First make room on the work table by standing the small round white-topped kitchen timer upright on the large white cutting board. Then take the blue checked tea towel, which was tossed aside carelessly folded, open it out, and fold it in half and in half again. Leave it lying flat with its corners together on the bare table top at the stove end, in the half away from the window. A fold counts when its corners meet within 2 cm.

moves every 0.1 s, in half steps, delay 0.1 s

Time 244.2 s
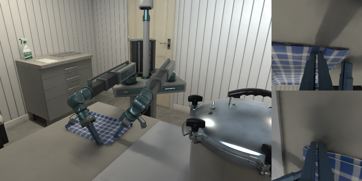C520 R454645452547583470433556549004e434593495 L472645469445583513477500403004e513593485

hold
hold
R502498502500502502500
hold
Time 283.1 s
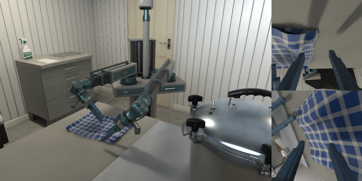C520 R447633492565564459479568571066e422593539 L462637456431570516477500403067e512593471

R438492497522524484514 L517492492500500502514
R438492499522524484500 L515492494
R438492499524524483500 L515494494500500502500
R438496499524524484500 L515494494
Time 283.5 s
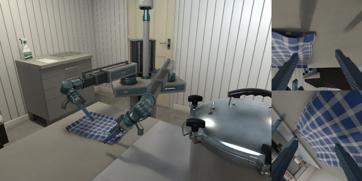C520 R434632492566562458499557582079e409593538 L465637454430569516477499403080e515593469

R440498499524524486500 L515496494
R443498502526524487500 L515496496
R443502502526524487500 L515496496
R443502502525522489500 L513496495
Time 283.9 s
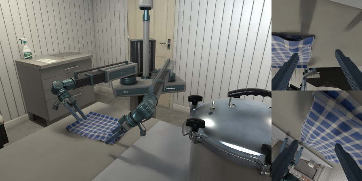C520 R419633491565563458523536590079e397593537 L468637453430569516477499403080e518593467

R441502502525522489500 L513496495
R441502502525524489500 L513496495
R443502502525524489500 L513496495
R445500502526524487500 L512496497
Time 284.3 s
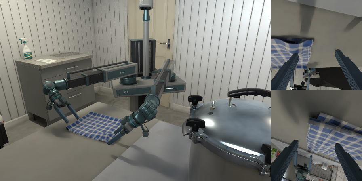C520 R406634491563565459542515589079e386593535 L470637451430569516477499403080e520593466

R445500502523524488500 L513496495
R454500501519518492500 L510496497
R468500502515512494500 L508496499
R484498502508508497500
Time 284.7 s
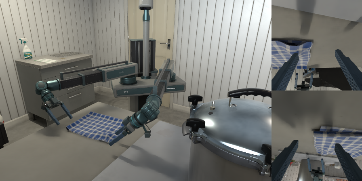C520 R397635491563567460553501585079e376593534 L472637450430569516477499403080e522593465

hold
R502494502500500500500
hold
hold
hold
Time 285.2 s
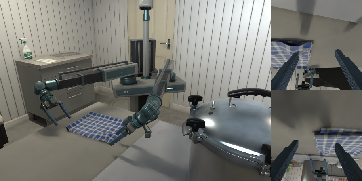C520 R396635491563567460555500584079e376593534 L472637450429569516477499403080e522593465

L502494502
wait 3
R502492502 L502492502
R502478502e500482498 L502478502e498482498
R502462502e500466498 L502462502e498466498
R502450502e498460500 L502450502e500460496
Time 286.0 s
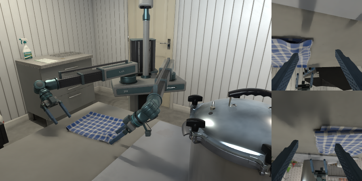C520 R396631491563567460554500584079e376589534 L472633450430569516477499403080e522589465

R502442502e496456502 L500442502e504456496
R500442502e494456501 L500442502e504456496
R500446502e498458500 L502446502500500498500e502458496
R502458500e502458496 L502458502e496458498
